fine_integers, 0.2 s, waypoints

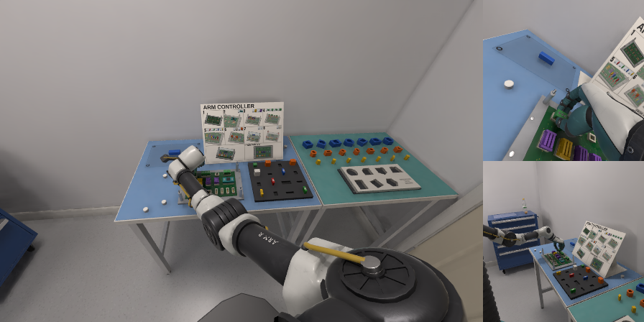R 709 -246 46, 9 6 -99, 86 -50 5, 10, tips 14 34 124, 22 58 125, 5 59 124, -10 43 56, -22 42 51. Base. Head -36 40. Camera 88 -53 687, 58 -45 -68, -59 -81 3
70864,-24568,4562,-27110,-15674,-1657,994,1422,3355,12388,2209,5833,12530,500,5865,12437,-988,4311,5555,-2179,4157,5059,0,0,0,-6266,6966

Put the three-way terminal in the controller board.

70864,-24568,4362,-27111,-15668,-1656,0,1776,6354,11089,2106,4300,11941,546,4709,11887,-1001,4337,5545,-2103,4073,5103,0,-5,-3,-6261,6965
